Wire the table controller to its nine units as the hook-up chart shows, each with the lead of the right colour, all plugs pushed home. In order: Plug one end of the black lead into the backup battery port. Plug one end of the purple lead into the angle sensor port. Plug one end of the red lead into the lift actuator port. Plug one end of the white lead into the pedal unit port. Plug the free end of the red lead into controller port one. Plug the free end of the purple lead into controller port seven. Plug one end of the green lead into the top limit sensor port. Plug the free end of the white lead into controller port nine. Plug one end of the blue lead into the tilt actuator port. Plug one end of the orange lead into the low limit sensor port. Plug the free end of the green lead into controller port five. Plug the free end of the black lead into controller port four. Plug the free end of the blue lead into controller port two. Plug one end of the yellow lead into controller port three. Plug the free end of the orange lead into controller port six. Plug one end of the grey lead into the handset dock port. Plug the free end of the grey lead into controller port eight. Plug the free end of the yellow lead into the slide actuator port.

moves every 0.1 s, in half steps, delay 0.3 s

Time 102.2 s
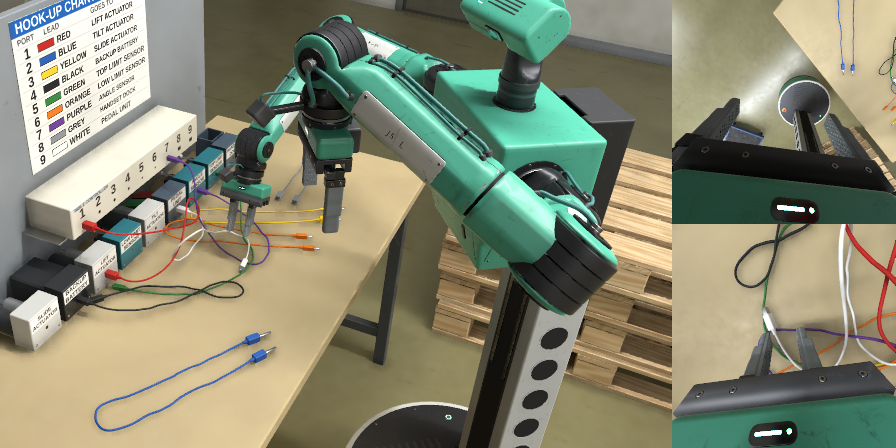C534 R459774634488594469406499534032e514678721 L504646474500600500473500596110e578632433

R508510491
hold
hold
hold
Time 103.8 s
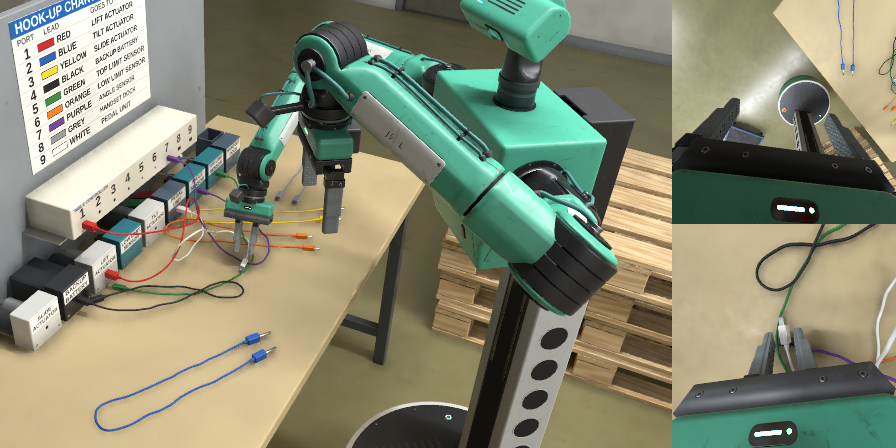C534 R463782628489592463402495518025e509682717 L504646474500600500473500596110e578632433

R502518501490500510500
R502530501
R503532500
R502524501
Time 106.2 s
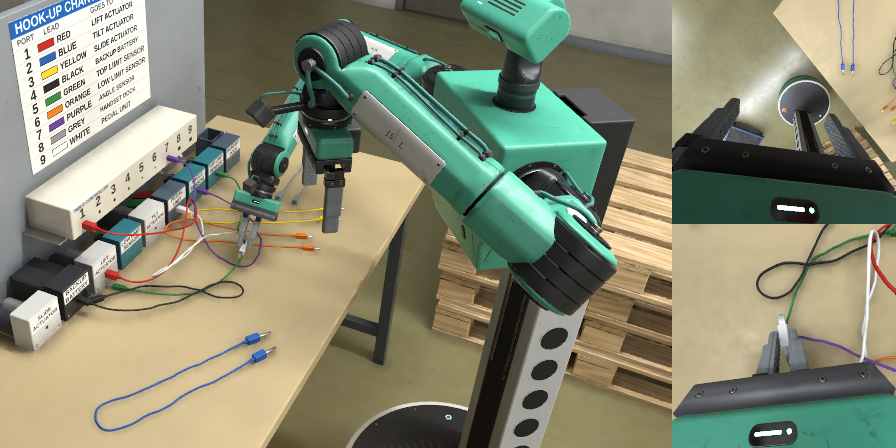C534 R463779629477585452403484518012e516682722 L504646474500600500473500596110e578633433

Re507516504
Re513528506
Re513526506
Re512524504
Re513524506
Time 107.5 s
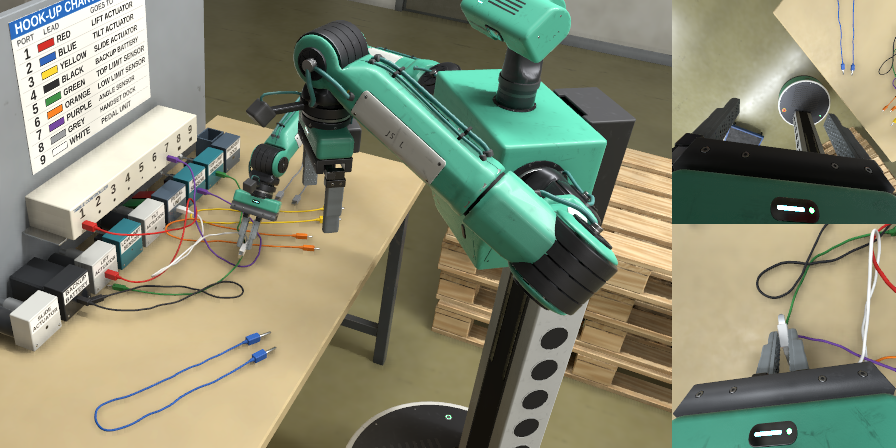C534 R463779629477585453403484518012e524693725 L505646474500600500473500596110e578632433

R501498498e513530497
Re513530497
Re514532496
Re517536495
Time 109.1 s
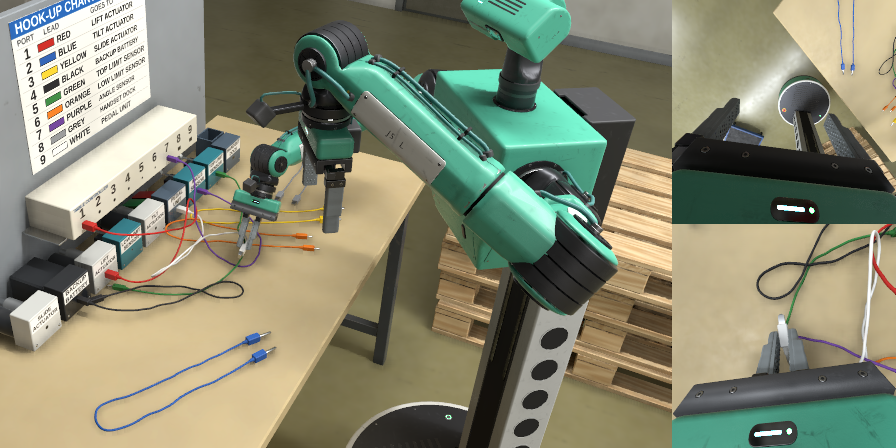C534 R463778629477585452403484518012e542725720 L505646474500600500473500596110e578632433

R501426565497556495500e527438540
R501430578497560495500e534436538
R500440585497560497500e545462527
R501450591497562497500e557500513
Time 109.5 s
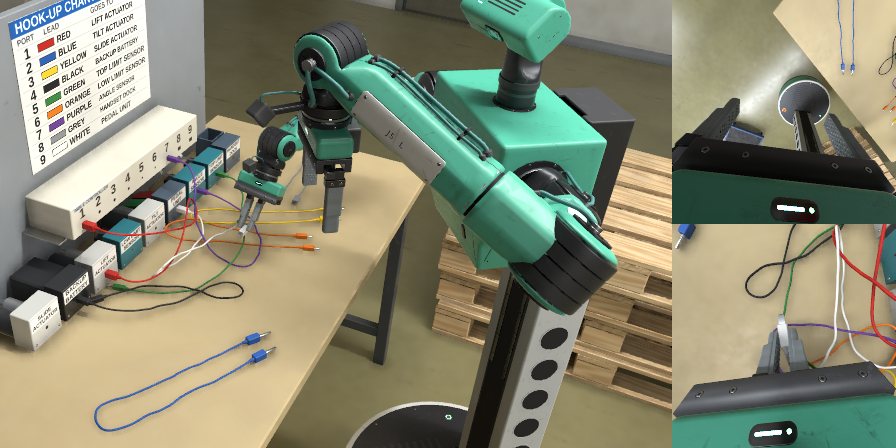C534 R463767636468585459410486542012e546718726 L504646474500600500473500596110e577632433

R501462597494562498500e564532498
R499468602496562499500
R499472605496564499500
R499474605496564499500
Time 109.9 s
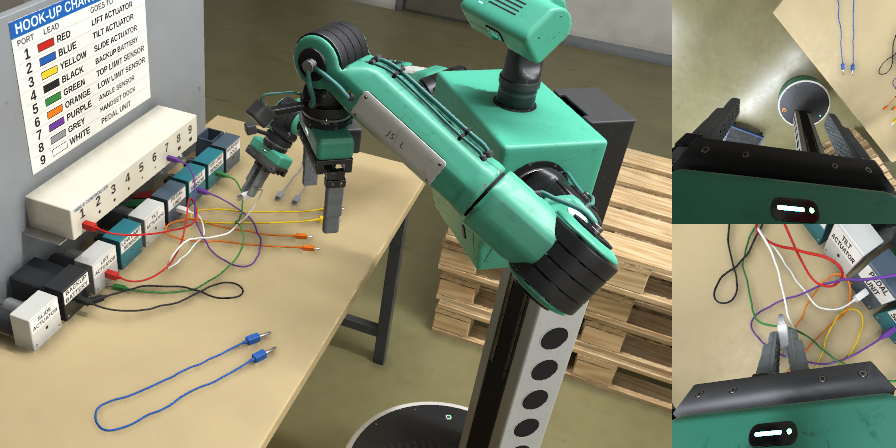C534 R462752658453585476443491582012e561712732 L505646474500600500473500596110e578633433

R495476604496562499500
R488478604496564499500
R467488594496562499500
R448496579496554502500e452488502
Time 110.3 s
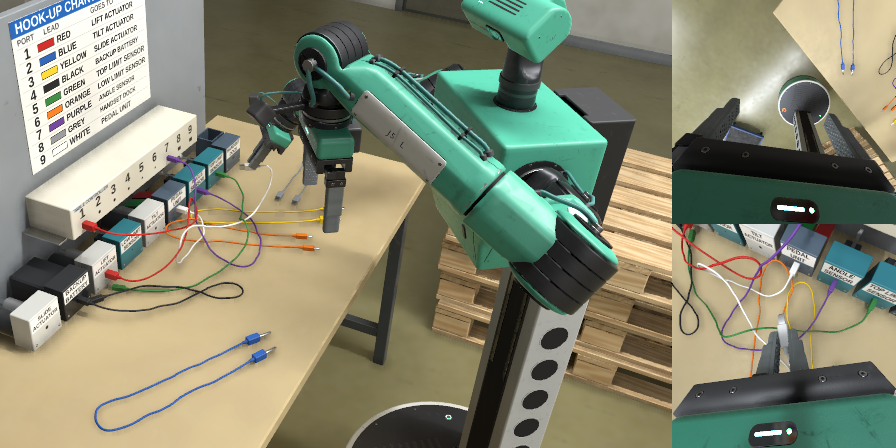C534 R462747678447585494482496598012e569718730 L505646474500600500473500596110e577633433

R443502557499538502500
R451506535499520502500
R468504517491508505500
R486502504480502509500
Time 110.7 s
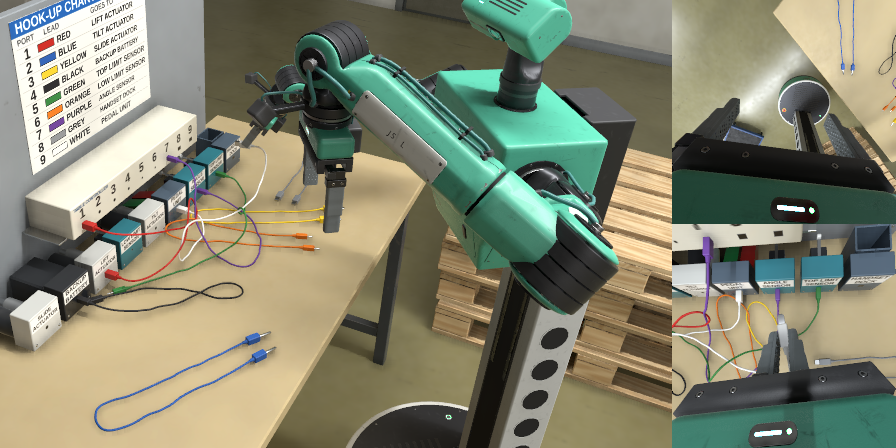C534 R454744700449585516530500595012e563718729 L504646474500600500473500596110e577632433

R490502500467500512500
R487502500458498517500
R483502502454498519500
R482504500451500519500
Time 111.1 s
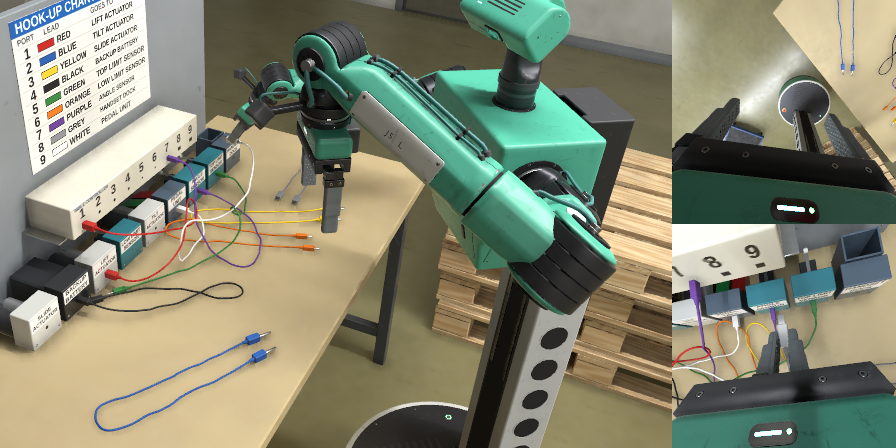C534 R447745703447584510536512593012e563723727 L504646474500600500473500596110e577632433

R482504500451500519500
R483502502451500519500
R483502502451500519500
R483502502451500519500
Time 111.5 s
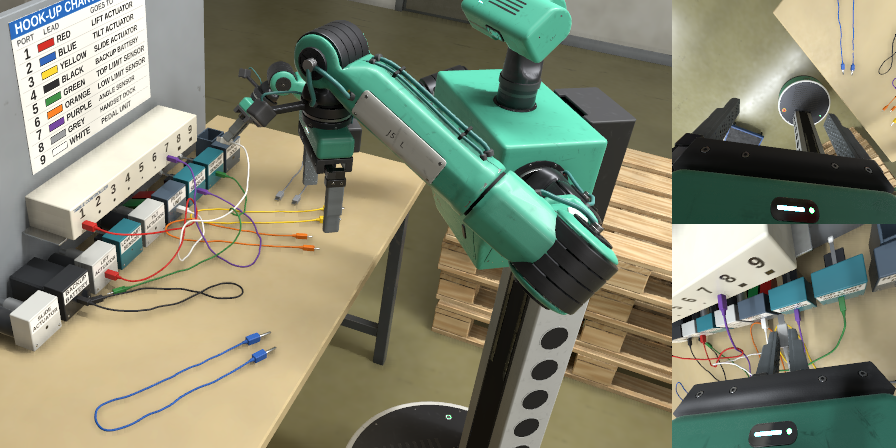C534 R443746704437576483532545584012e566733721 L505646474500600500473500596110e577632433

R483502502451500519500
R483502499451500519500
R482502500451500519500
R483504502451500519500
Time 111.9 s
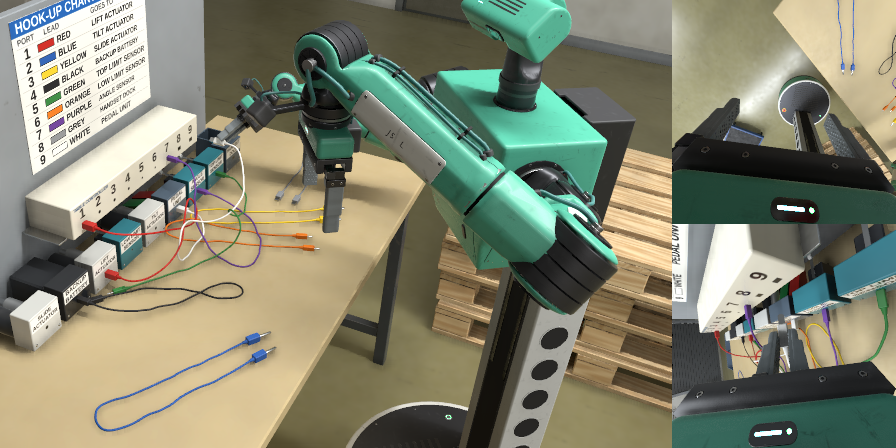C534 R439747704426551455521580556012e566747708 L505646474500600500473500596110e577632433

R484504500454500519500
R484502500456500519500
R484502500466500513500
R486502501478502508500
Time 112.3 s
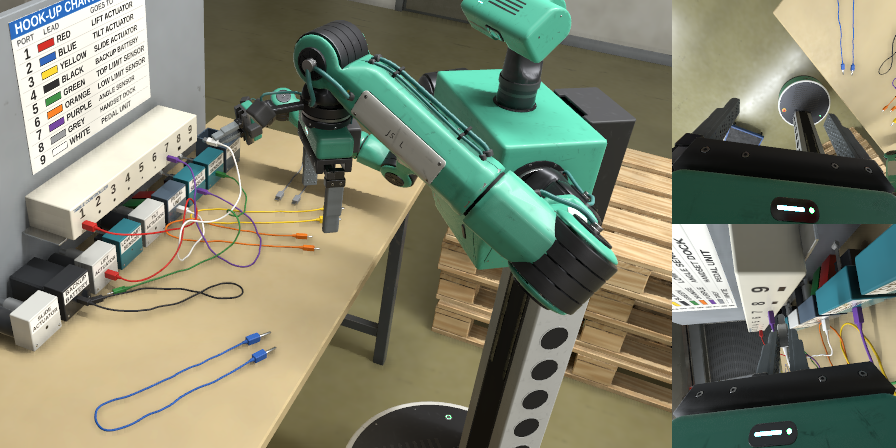C534 R435748705422523442509596526012e561755699 L504646474500600500473500596110e577632433

R486500501
R489502501497500500500
R494500501
hold
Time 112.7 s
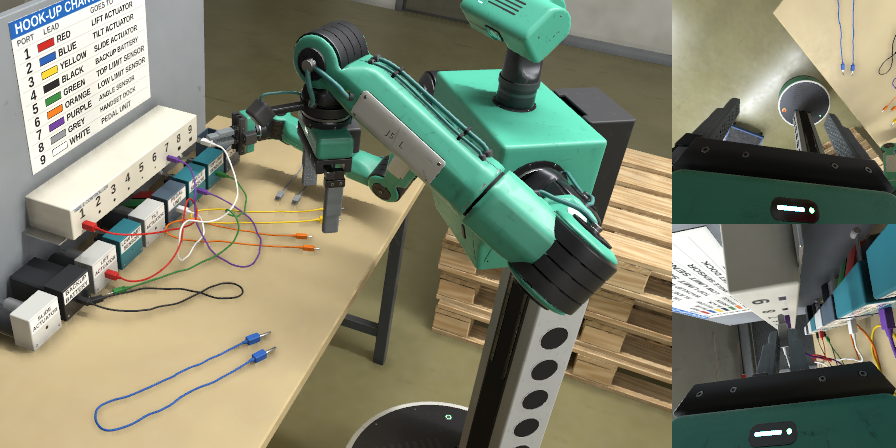C534 R431749705420499440498600501012e554759690 L504646474500600500473500596110e577632433

hold
hold
R496498505
R492500509498500499500
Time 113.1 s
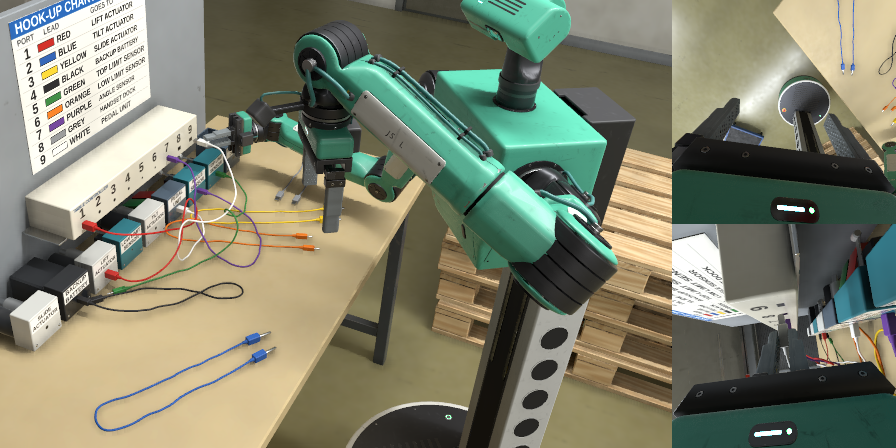C534 R429750705420498440498600499012e552759690 L504646474500600500473500596110e578632433

R491500508
R491498505
R492496504
R491498505
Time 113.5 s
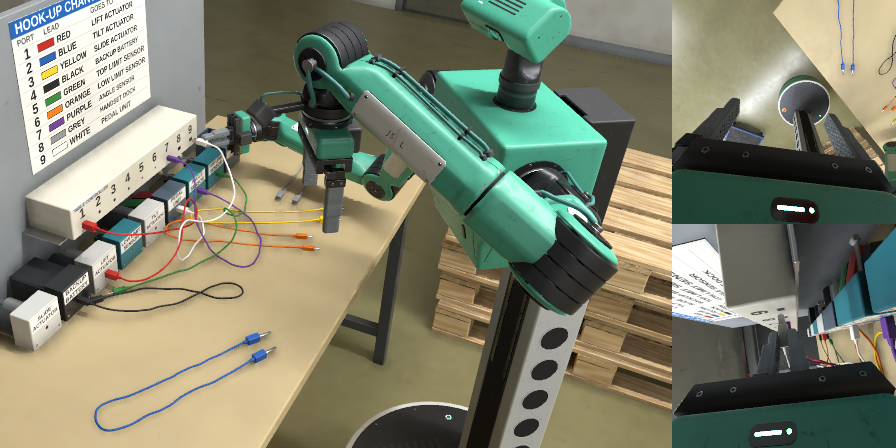C534 R428750706420498439499600499012e550758690 L504646474500600500473500596110e578632433

R485498506
R479496506
R482496506
R485496506
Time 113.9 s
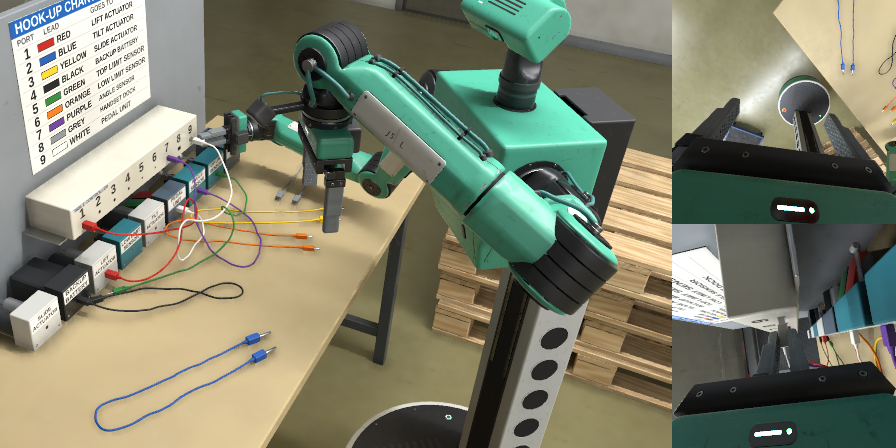C534 R425750708421498439499600499012e548757691 L505646474500600500473500596110e577632433

hold
hold
R496498502
R503496500
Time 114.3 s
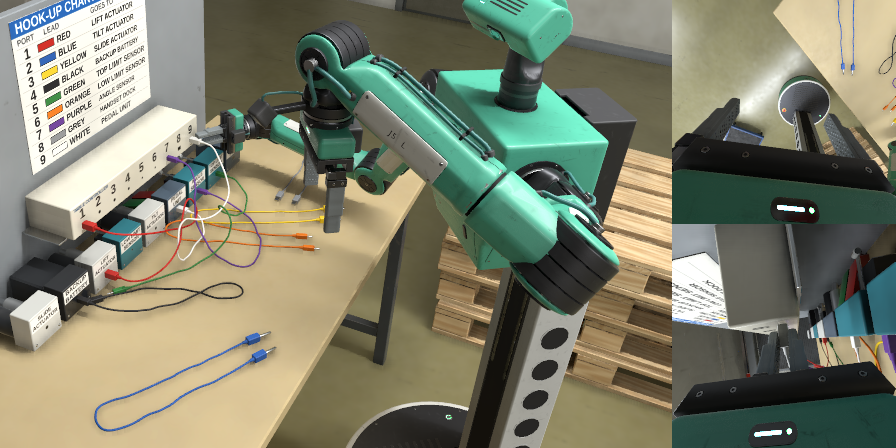C534 R423750708421499438499600499012e544755692 L505646474500600500473500596110e577632433

hold
L504498501
hold
hold
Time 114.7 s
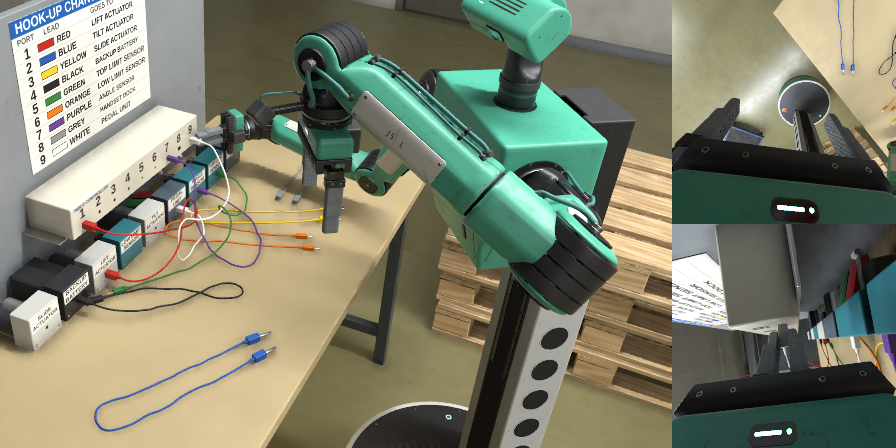C534 R423750708421499439499600499012e545756691 L504646474500600500473500596110e577632433

R501496498500502500515
R501496498500500500507
R506498499500500500500
R520498511
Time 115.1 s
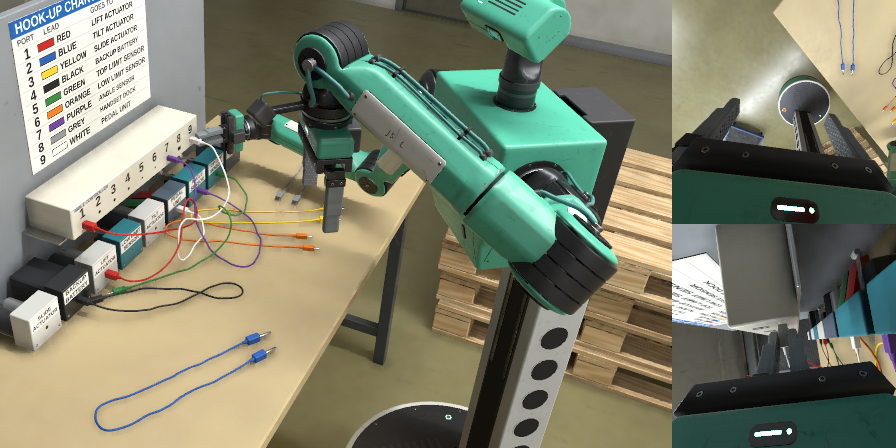C534 R423750708420499439499600499015e545756691 L505646474500600500473500596110e577632433

R536494519503500500500
R544488518511498496500
R544482513522496489500
R535482505534496484500
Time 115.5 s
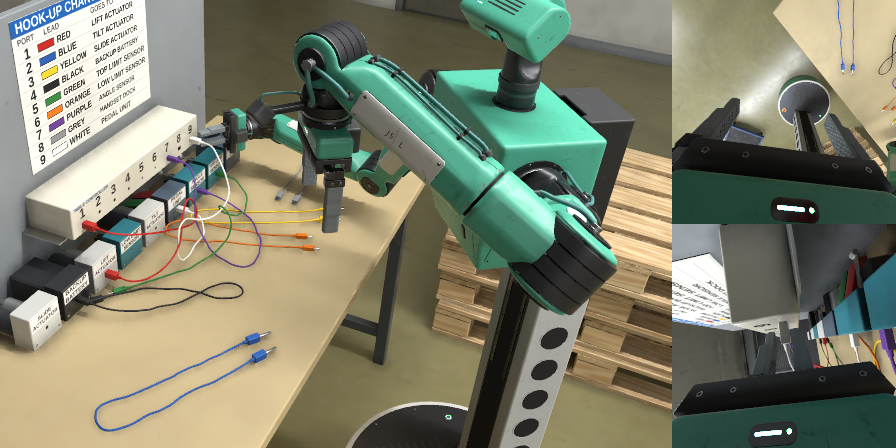C534 R426750710420499440499600499019e547756692 L504646474500600500473500596110e577632433

R527484499542496480500
R521484496545494477500
R519482495545494477500
R519484495543494479500
